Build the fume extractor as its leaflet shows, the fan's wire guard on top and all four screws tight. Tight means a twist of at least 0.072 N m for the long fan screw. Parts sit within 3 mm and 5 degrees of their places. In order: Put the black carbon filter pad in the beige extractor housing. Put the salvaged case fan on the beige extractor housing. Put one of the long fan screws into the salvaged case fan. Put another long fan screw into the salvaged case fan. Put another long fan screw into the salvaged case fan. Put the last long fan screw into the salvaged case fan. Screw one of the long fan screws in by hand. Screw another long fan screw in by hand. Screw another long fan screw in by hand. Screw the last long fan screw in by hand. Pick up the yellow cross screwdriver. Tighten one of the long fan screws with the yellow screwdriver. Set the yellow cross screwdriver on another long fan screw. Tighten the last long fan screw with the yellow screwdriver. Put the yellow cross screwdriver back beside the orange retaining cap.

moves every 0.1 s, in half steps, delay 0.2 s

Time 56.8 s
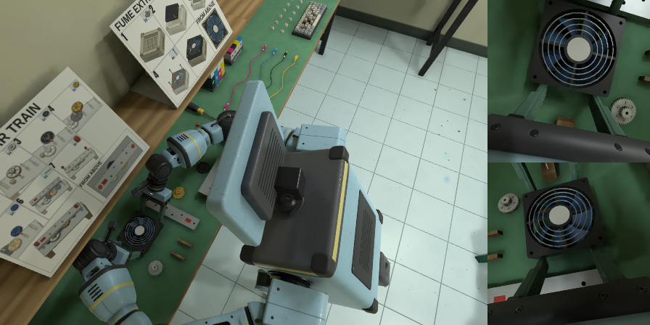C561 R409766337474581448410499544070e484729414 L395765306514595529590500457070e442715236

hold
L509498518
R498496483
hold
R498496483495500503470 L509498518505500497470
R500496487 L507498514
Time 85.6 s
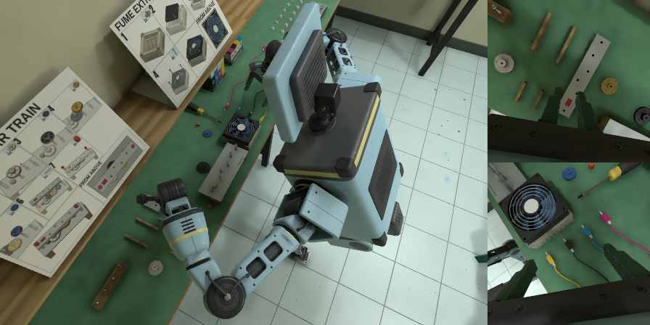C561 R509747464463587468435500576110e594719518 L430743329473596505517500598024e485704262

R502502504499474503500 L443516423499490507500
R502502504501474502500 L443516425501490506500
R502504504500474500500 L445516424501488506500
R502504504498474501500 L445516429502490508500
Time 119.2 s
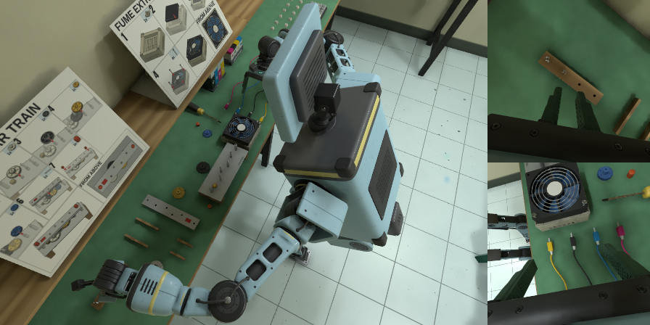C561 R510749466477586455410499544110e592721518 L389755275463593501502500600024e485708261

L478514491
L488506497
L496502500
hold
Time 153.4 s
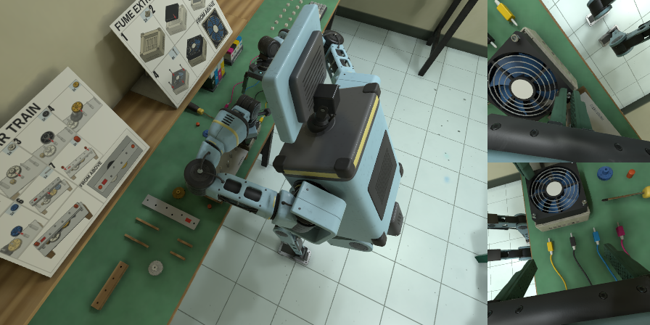C561 R510749466478586455410499544110e592721518 L500756414500600501512501401008e463703347

L502500499500610500500
L500498500501610502500
L500498500501610502508e500504500
L500498500500612500500
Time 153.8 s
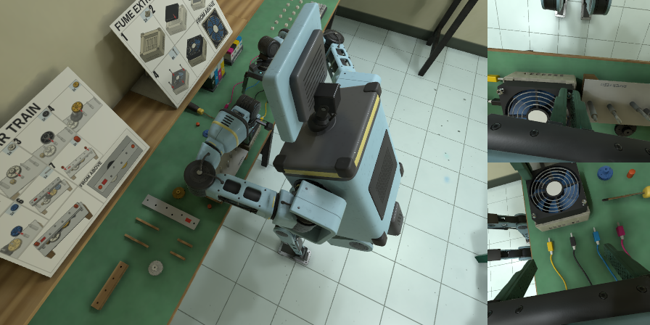C561 R510749466477586455410499544110e592721518 L500756414500600500444500417008e463706347

L502498499498608501500
L502498499500588500500
L500498500500564500500
L499498498500534500500
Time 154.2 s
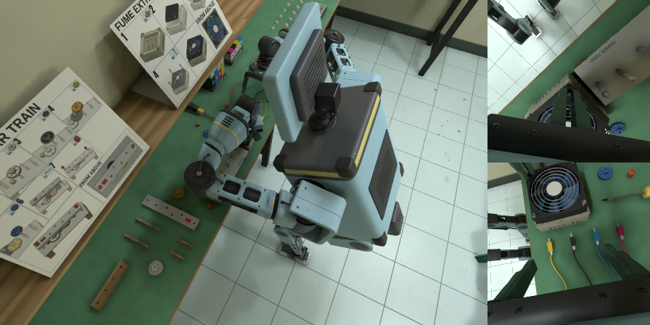C561 R510749466477586455410499544110e592720518 L501756414500600500400500492008e463707347

L500498500500512500500
hold
hold
hold
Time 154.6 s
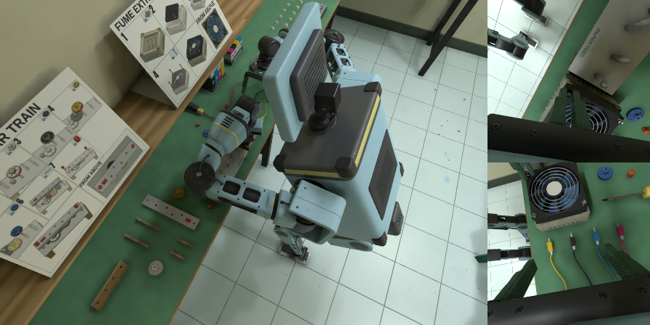C561 R510749466477586455410499544110e592720518 L501756414500600500401500514008e463709347

hold
hold
L500496500
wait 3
L502498499500500500514
L502498499500500500508
hold
hold
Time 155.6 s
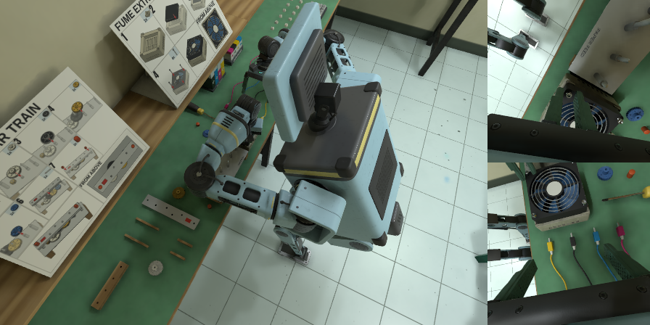C561 R510749466477586455410499544110e592720518 L501755414500600501401500514020e463708347

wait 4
L500502500
hold
hold
hold
L500500500500478500500e499492498
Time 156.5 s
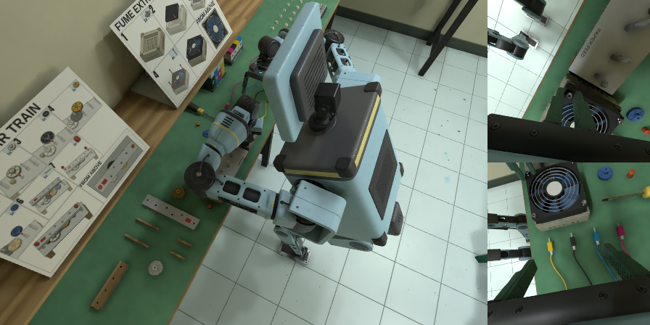C561 R510749466477586455410499544110e592720518 L501756414500600500401500514016e463709347

L500500500500452500500
L499500498500426500500
L499498498500408500500e501488497
L500500500500398500500
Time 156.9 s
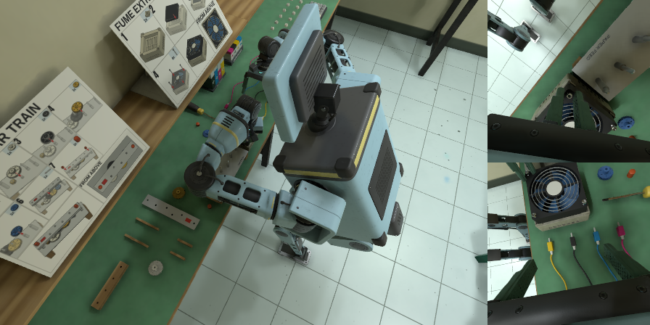C561 R510749466477586455410499544110e592721518 L501756414500600501400500497016e463708347

L500500500500396500500
L500502500500394500500e500492500
L498500501500394500500
L500500500500394500500
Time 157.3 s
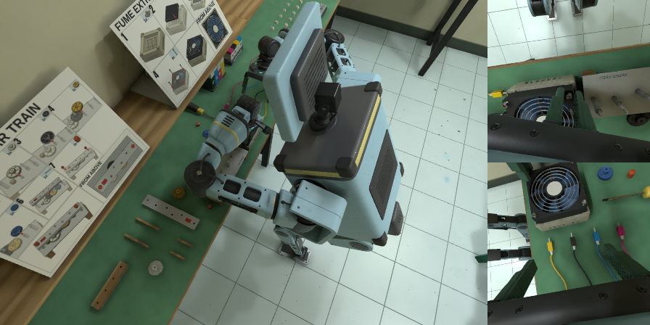C561 R510749466477586455410499544110e592720518 L501756414500600500434500425016e463706347

L500498500502396499500e501486497
L500500500502396499500
L500500500499396498500
L500500500499394498500e502486499
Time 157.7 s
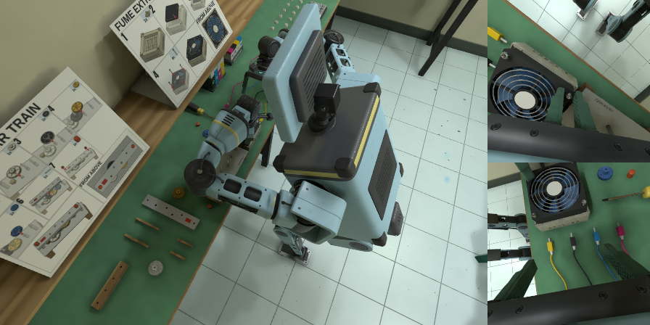C561 R510749466477586455410499544110e592721518 L501756414499600501505501400016e463704347

L500500500500394500500
L500500500500396500500
L502502499500396500500e500490500
L500500500500394500500
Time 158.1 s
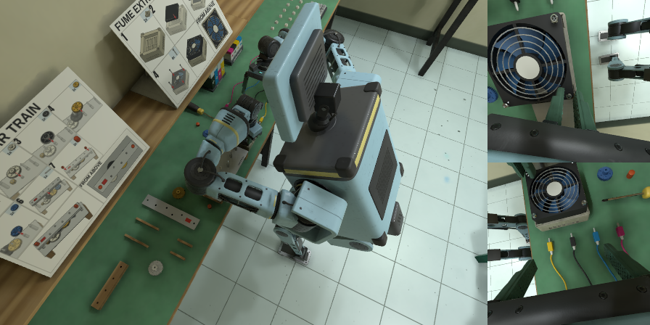C561 R510749466477586455410499544110e592720518 L501756414500600500574501433016e464701346

L500500500500394500500e502486499
L500500500502396499500
L500500500502396499500e503482496
L500500500499394498500
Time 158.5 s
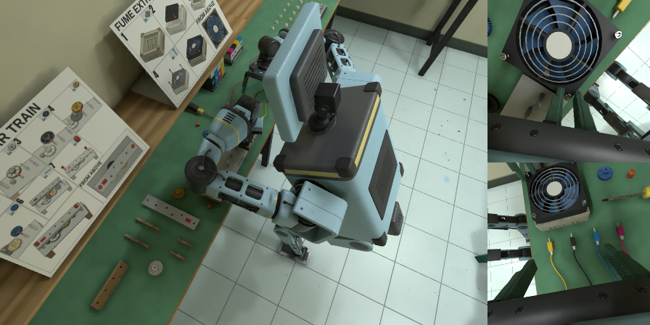C561 R510749466477586455410499544110e592720518 L501756414499600500600501504016e464699346

L500498500499394498500
L500500500500396500500e504482500
L500500500500396500500
L500500500502396499500
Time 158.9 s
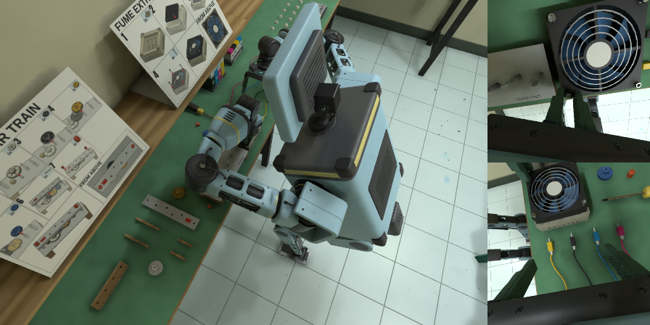C561 R510749466477586455410499544110e592721518 L501756414500600500568500573016e465696346

L498500501502394499500e505478497
L500500500500394500500
L500500500500398500500
L500500500500416500500
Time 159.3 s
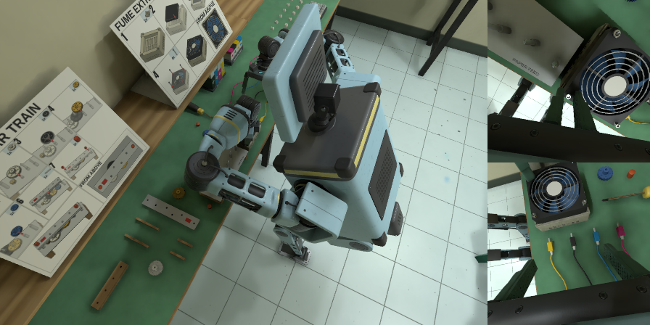C561 R510749466477586455410499544110e592721518 L500756414500600500497500600016e466692346

L500500500500440500500
L500500500500468500500
L500500500
hold
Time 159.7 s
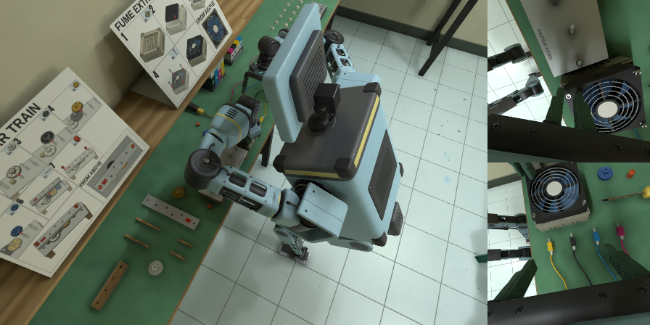C561 R510749466477586455410499544110e592721518 L501756414500600500445500584016e467689346

hold
L500500500500500500497
hold
L500500500500500500497
hold
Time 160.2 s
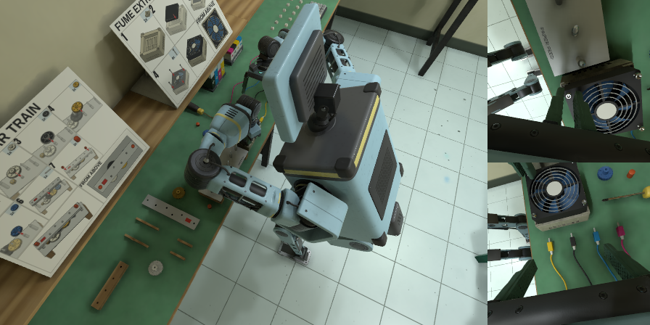C561 R510749466477586455410499544110e592721518 L500756414500600500444500583014e467688346

L500500500500500500497
hold
hold
hold
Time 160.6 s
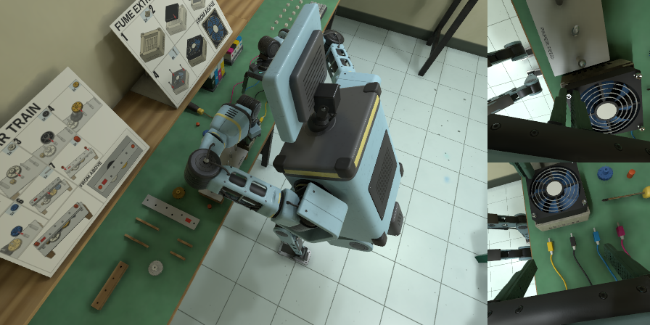C561 R510749466477586455410499544110e592721518 L501756414500600500444500583009e467688346

L500500500500512500500
L500500500500532500500
L500500500500558500500e497506499
L500500500500584500500
L500500500500600500500
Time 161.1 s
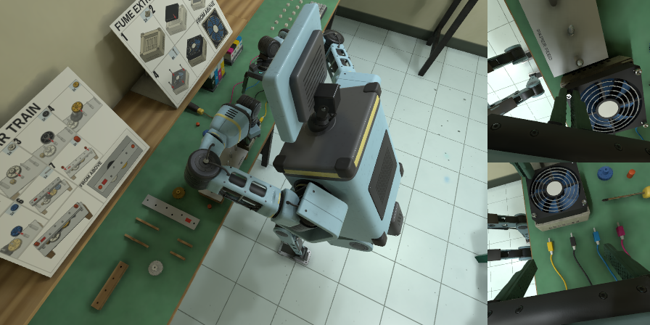C561 R510749466477586455410499544110e592721518 L501756414500600500453500588008e466689346

L500500500500606500500e496518500
L500500500500606500500
L500500500500604500500
L500500500500604500500e496516500
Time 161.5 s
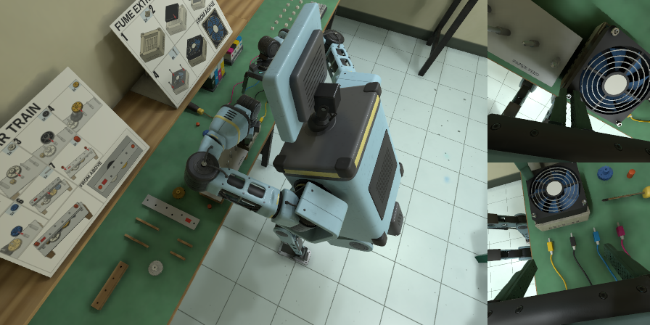C561 R510749466477586455410499544110e592721518 L501756414500600500520500598008e465692346

L500500500500606500500
L500500500500606500500
L501500502500604500500e499510503
L501500502500604500500
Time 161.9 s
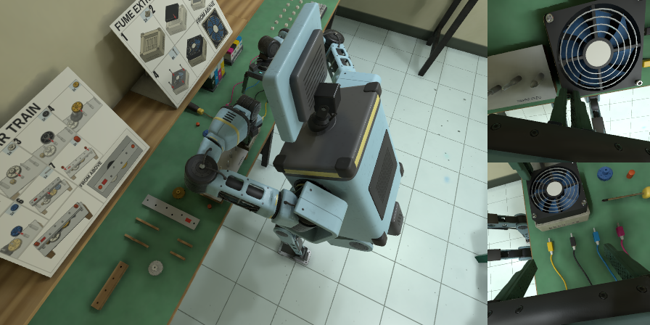C561 R510749466477586455410499544110e592720518 L501756414500600501583500556008e464696346

L501500502501606502500
L500500500501606502500
L500500500500604500500e498512501
L500500500498604501500
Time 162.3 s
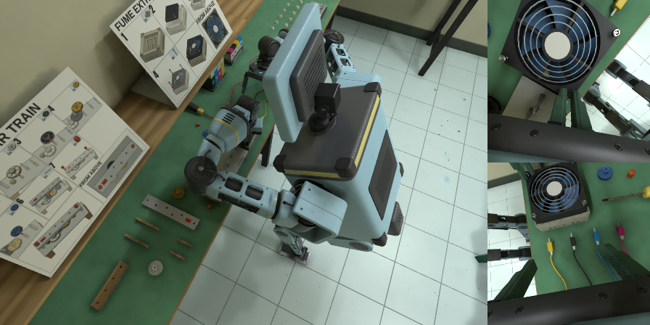C561 R510749466477586455410499544110e592721518 L501756414500600501598500482009e464699346

L500500500500606500500
L500500500500606500500e498510501
Re500498500 L500500500500604500500
L500500500501604502500
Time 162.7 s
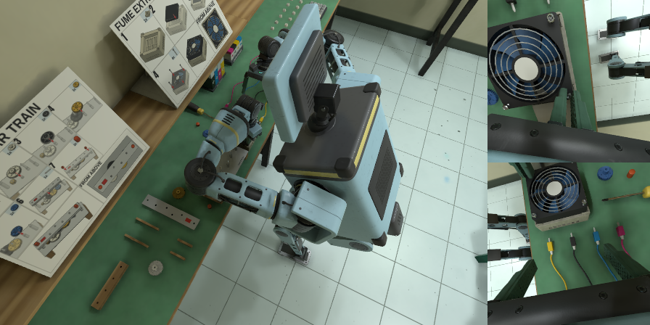C561 R510749466477586455410499544110e592721518 L501756414500600500565500424009e464703346

L500498500501606502500
L500500500500606500500
L500498500500604500500
L500498500500604500500e500504500
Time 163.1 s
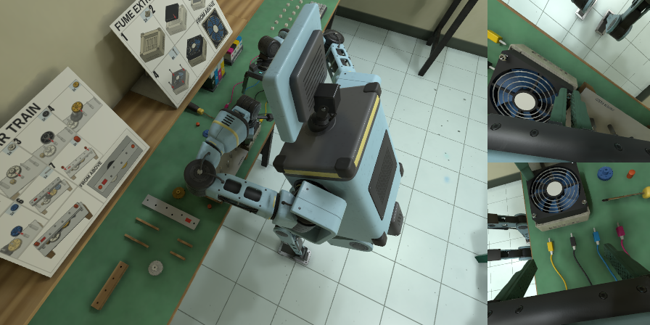C561 R510749466477586455410499544110e592721518 L501756414500600501483501401009e463704346

L500498500501606502500
L501498502501606502500
L500500500500604500500
L500498500500594500500e501502502
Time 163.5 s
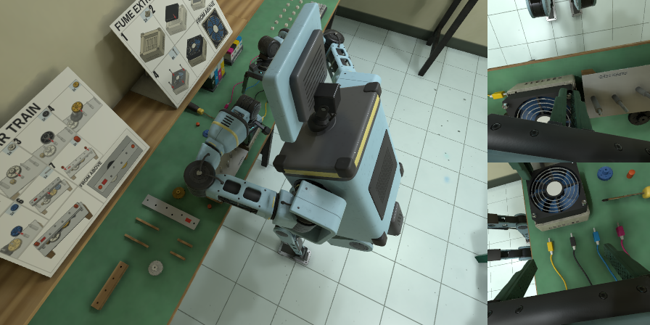C561 R510749466477586455410499544110e592720518 L500756414500600500425500434009e463706347

L500498500500574500500
L500498500500546500500
L500498500500520500500
hold
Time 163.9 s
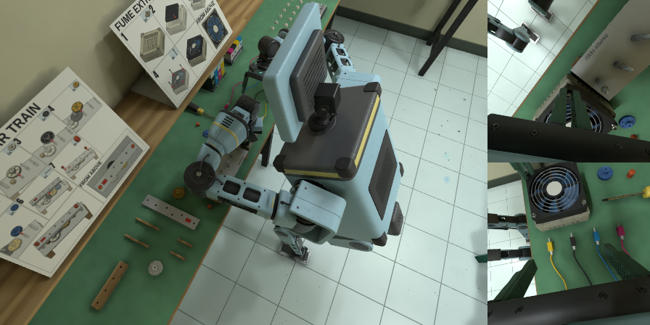C561 R510749466477586455410499544110e592720518 L501756414500600501400500505009e463708347

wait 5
L500496500
hold
hold
hold
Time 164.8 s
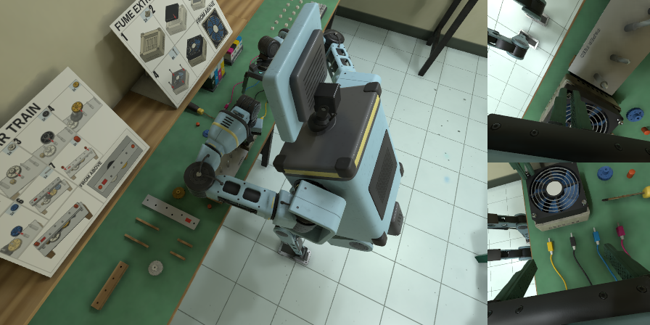C561 R510749466477586455410499544110e592720518 L501756414500600501401500514009e463708347

L500498500500500500506
hold
hold
hold
L500500500500488500500
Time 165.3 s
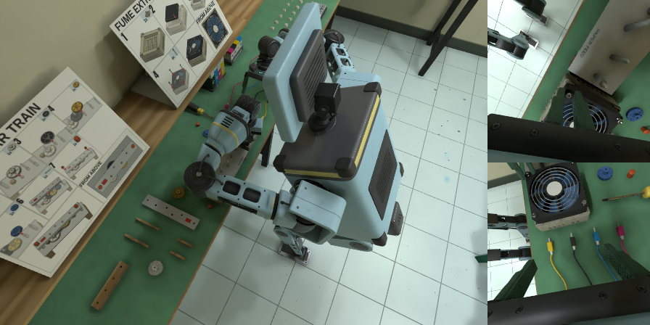C561 R510749466477586455410499544110e592720518 L500755414500600501401500514014e463708347

L500500500500468500500
L500500500500442500500
L500502500500416500500e500492500
L500502500500400500500
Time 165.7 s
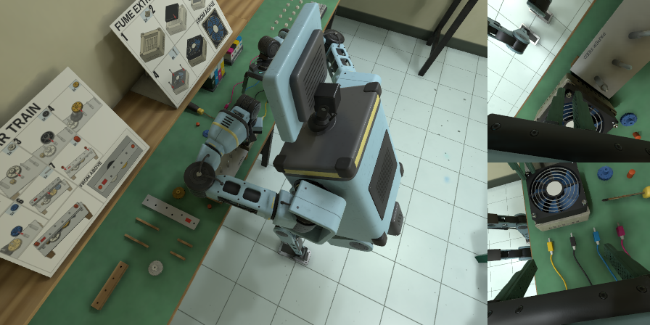C561 R510749466477586455410499544110e592720518 L500755414500600501400500498014e463708347

L502500499500396500500
L503498501500396500500e502484499
L500500500500394500500
L498500501500394500500
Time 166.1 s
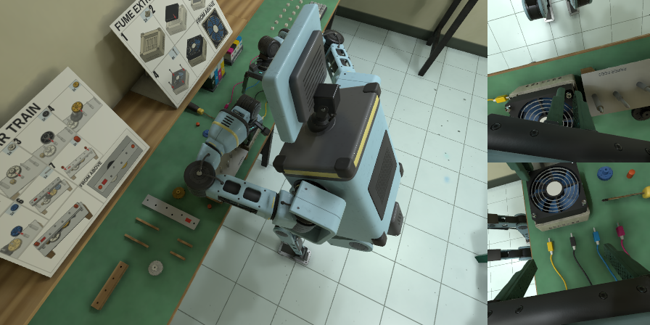C561 R510749466477586455410499544110e592721518 L501755414500600501421500439014e463706347

L500502500499396498500e499494498
L500500500502396499500
L500500500500394500500
L500498500500394500500e502484499
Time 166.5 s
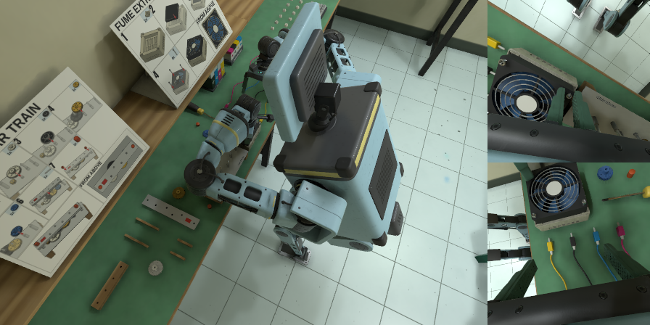C561 R510749466477586455410499544110e592720518 L501756414500600500486500401014e464704347

L500500500500394500500
L500500500500396500500
L500500500501396497500e501486497
L500500500502396499500
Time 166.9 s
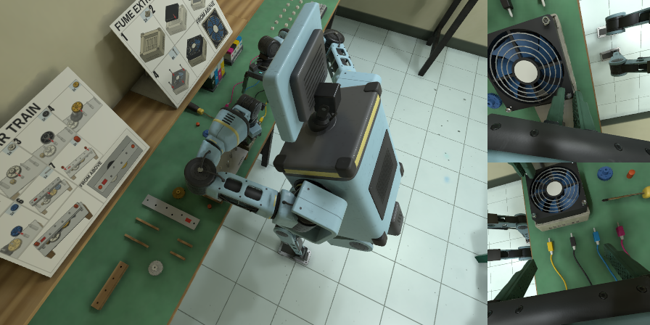C561 R510749466477586455410499544110e592720518 L501756414499600500567501426014e464701347

L500500500500394500500
L500500500500394500500e502488499
L500500500500396500500
L500500500499396498500e504480498
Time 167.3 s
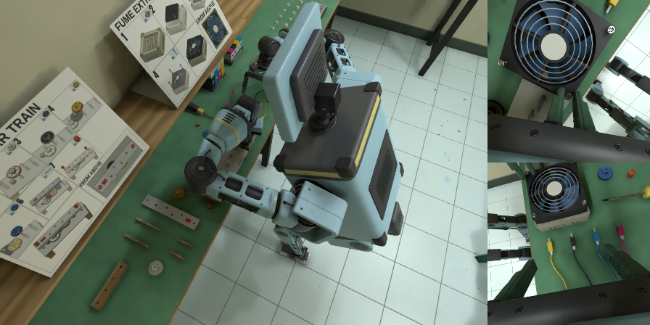C561 R510749466477586455410499544110e592720518 L501756414500600500600500495014e464699346

L500500500501394497500
L500498500500394500500
L500498500500396500500
L500500500500396500500e504482498
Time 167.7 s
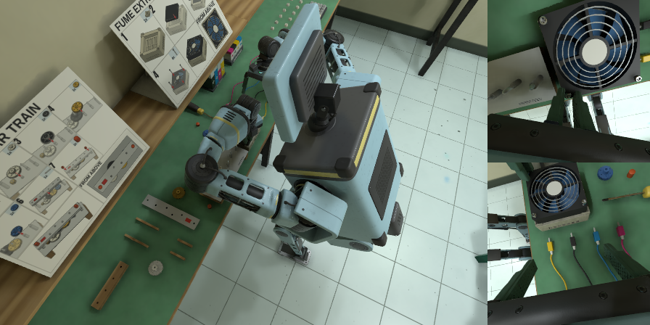C561 R510749466477586455410499544110e592721518 L501756414500600500575500566014e465695346

L500502500500394500500
L500500500500394500500
L500500500502396499500e506480499
L500498500502408499500
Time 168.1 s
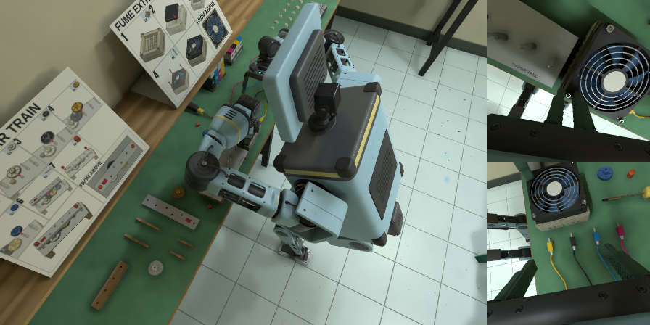C561 R510749466477586455410499544110e592720518 L501756414500600500507500600014e466692346

L502500499500428500500
L500500500500454500500
L500500500500480500500
L500500500500494500500
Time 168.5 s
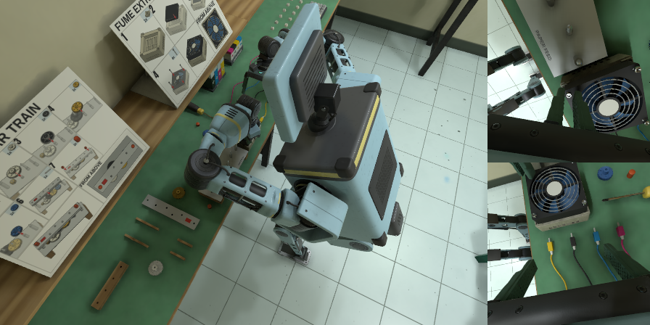C561 R510749466477586455410499544110e592721518 L501755414500600500452500588014e467689346

hold
hold
L500500500500500500497
hold
L500500500500500500497
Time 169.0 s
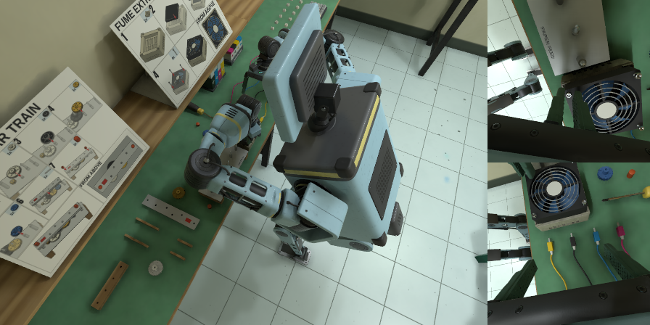C561 R510749466477586455410499544110e592721518 L501755414500600500444500583014e467688346

hold
L500500500500502500497
hold
L500500500500512500500
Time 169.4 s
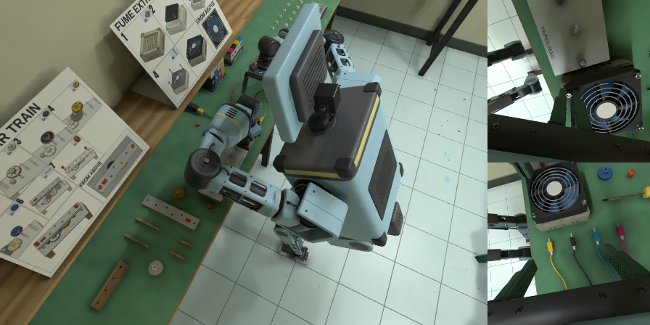C561 R510749466477586455410499544110e592721518 L501755414500600500444500583009e467688346

L500500500500532500500
L500500500500558500500e497508499
L500500500500584500500
L500500500500600500500
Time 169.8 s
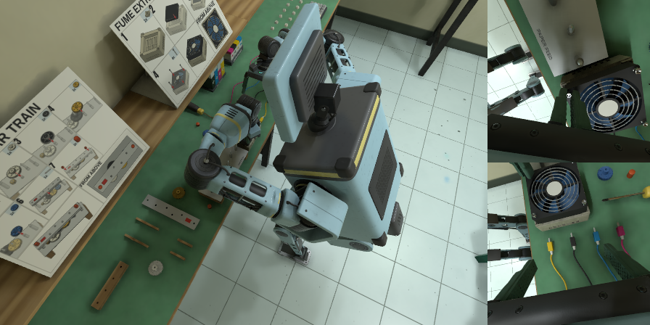C561 R510749466477586455410499544110e592721518 L501755414500600500450500586008e466689346

L500500500500604500500e496514500
L500500500500604500500
L501500502500604500500
L501500502500606500500
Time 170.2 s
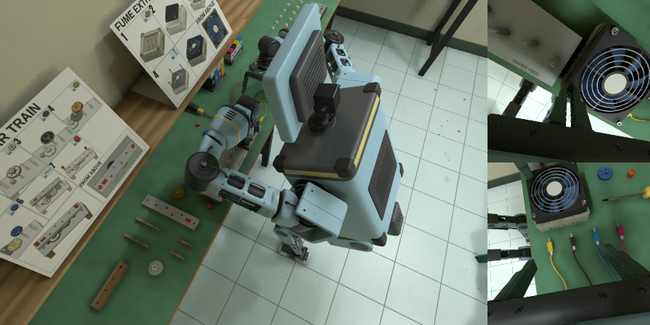C561 R510749466477586455410499544110e592721518 L501755414500600500520500598008e465692346

L499500503500606500500e496516502
Re500502500 L499498503500604500500
L499500503501604502500e498510501
L501500502501606502500
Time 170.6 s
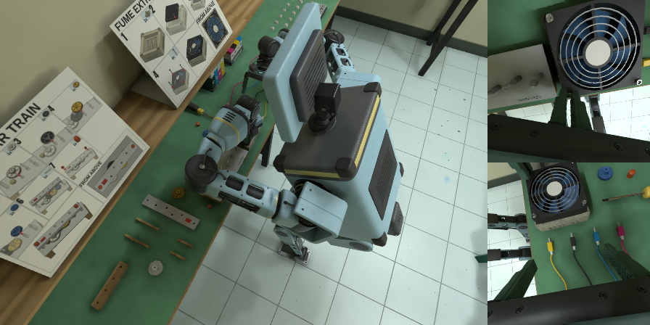C561 R510749466477586455410499544110e592720518 L501755414500600500583500556008e464696346

L499498503501606502500
L498500501500604500500
L500500500500604500500e498506501
L500498500500606500500
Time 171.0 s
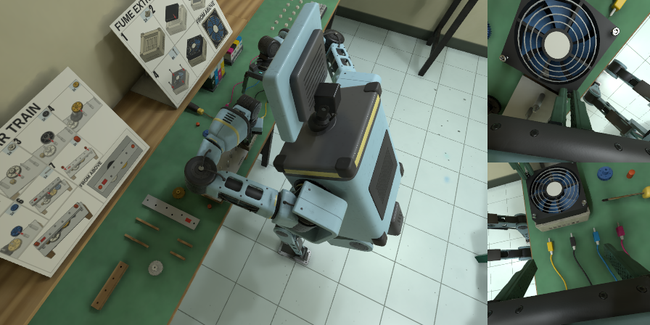C561 R510749466477586455410499544110e592720518 L501755414500600500598500482008e464699346

L500498500500606500500
L500498500501606502500
L500500500501604502500e501506502
Re500496500 L500498500500604500500
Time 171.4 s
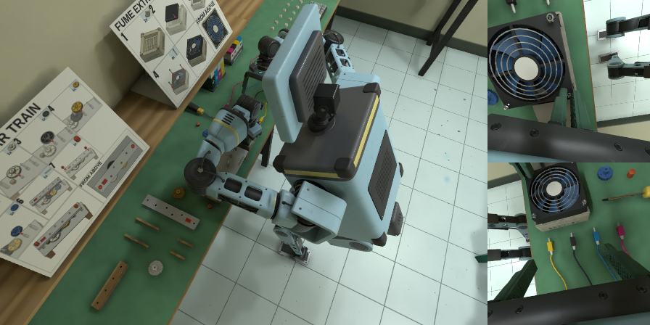C561 R510749466477586455410499544110e592721518 L501755414500600500557500418008e464702346

L500500500500606500500e499510503
L500500500500606500500
L500498500501604502500e501506502
L500498500501604502500
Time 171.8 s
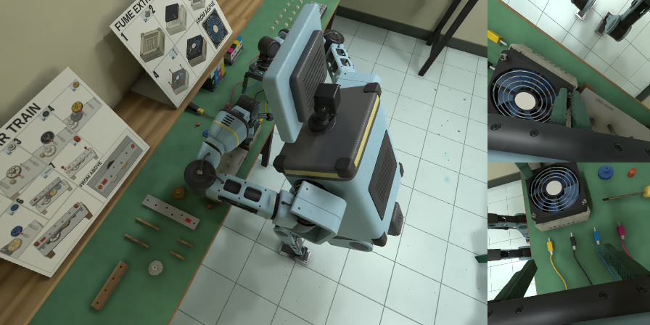C561 R510749466478586455410500544110e592721518 L501756414500600501483501401008e463705347

L500500500500606500500e501504502
L502500499498606501500
L500498500500606500500
L500498500500594500500
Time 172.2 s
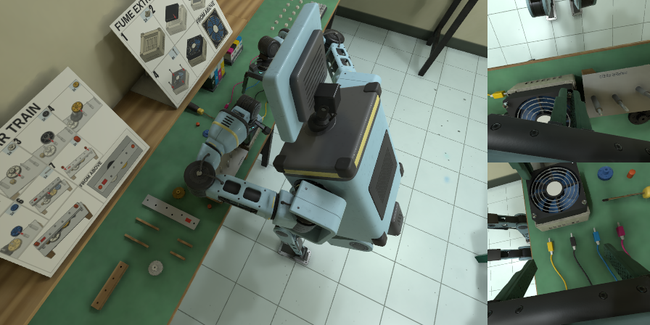C561 R510749466478586455410499543110e592720518 L501756414500600501419500442008e463706347

L500498500500572500500e500500500
L500498500500546500500
L500498500500520500500
hold
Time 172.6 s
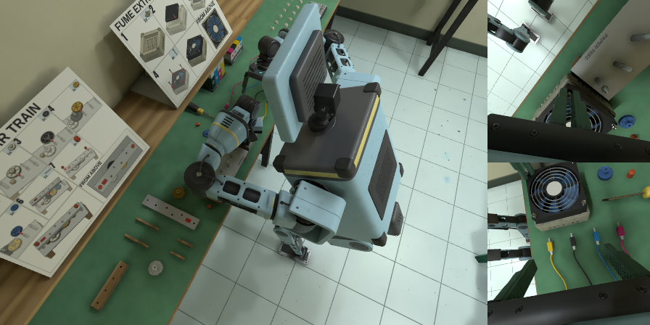C561 R510749466477586455410499544110e592720518 L500756414500600500400500500008e463708347

hold
L500498500500500500507
hold
hold
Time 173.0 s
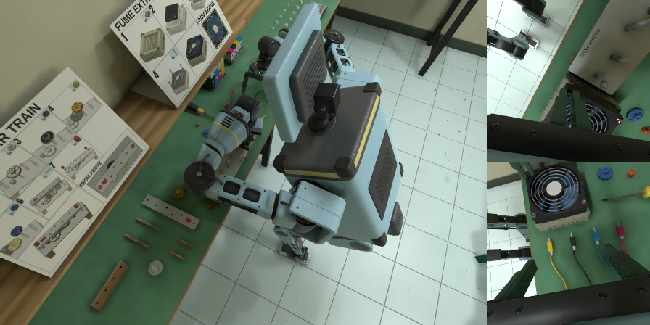C561 R510749466477586455410499544110e592720518 L501756414500600500401500514008e463708347

hold
L500500500500496500500
L500500500500478500500
L500500500500456500500
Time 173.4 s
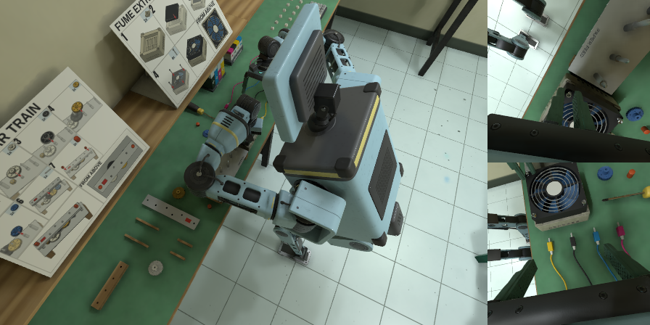C561 R510749466477586455410499544110e592720518 L500755414500600500401500514015e463708347

L500500500500428500500
L500500500500406500500e500492500
L502500499500396500500
L502500499500396500500e501486497
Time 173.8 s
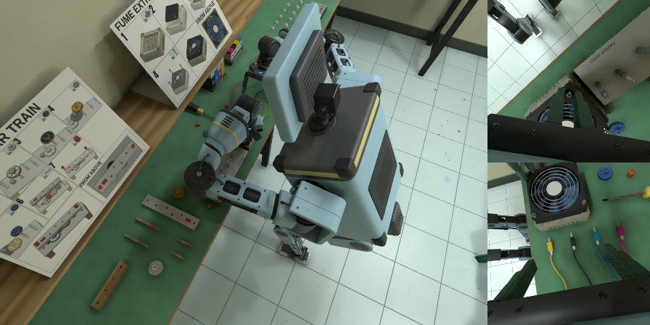C561 R510749466477586455410499544110e592720518 L500755414500600500402500483015e463708347

L500500500500396500500
L500502500500394500500
L500504500500394500500e499494498
L500500500500396500500
